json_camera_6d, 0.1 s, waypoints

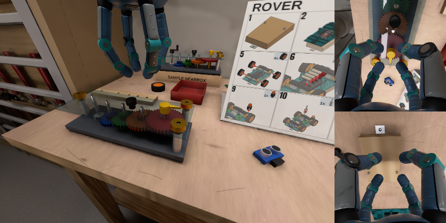R 650 72 -2, 0 84 54, -43 -49 76, 37, tips 0 -25 123, 26 0 123, 0 25 123, -25 0 123. L -42 -72 195, 0 84 54, -54 -46 71, 31, tips 0 22 123, 22 0 123, 0 -22 123, -22 0 123. Base. Head 26 33. Camera 199, 0 -84 -55
{"right": {"position": [0.650, 0.072, -0.002], "rotation": [-0.903, 0.230, -0.362, -0.429, -0.492, 0.758], "gripper": 0.037, "thumb": [0.000, -0.025, 0.123], "index": [0.026, 0.000, 0.123], "middle": [0.000, 0.025, 0.123], "ring": [-0.025, 0.000, 0.123]}, "left": {"position": [-0.042, -0.072, 0.195], "rotation": [-0.843, 0.295, -0.450, -0.538, -0.458, 0.708], "gripper": 0.031, "thumb": [0.000, 0.022, 0.123], "index": [0.022, 0.000, 0.123], "middle": [0.000, -0.022, 0.123], "ring": [-0.022, 0.000, 0.123]}, "base": [0.000, 0.000, 0.000], "head": [0.454, 0.577]}

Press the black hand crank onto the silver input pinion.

{"right": {"position": [0.649, 0.072, -0.002], "rotation": [-0.903, 0.231, -0.362, -0.429, -0.492, 0.758], "gripper": 0.037, "thumb": [0.000, -0.025, 0.123], "index": [0.027, 0.000, 0.123], "middle": [0.000, 0.026, 0.123], "ring": [-0.025, 0.000, 0.122]}, "left": {"position": [-0.083, -0.086, 0.185], "rotation": [-0.836, 0.295, -0.463, -0.549, -0.453, 0.703], "gripper": 0.031, "thumb": [0.000, 0.022, 0.123], "index": [0.022, 0.000, 0.122], "middle": [0.000, -0.023, 0.123], "ring": [-0.022, 0.000, 0.123]}, "base": [0.000, 0.000, 0.000], "head": [0.454, 0.577]}
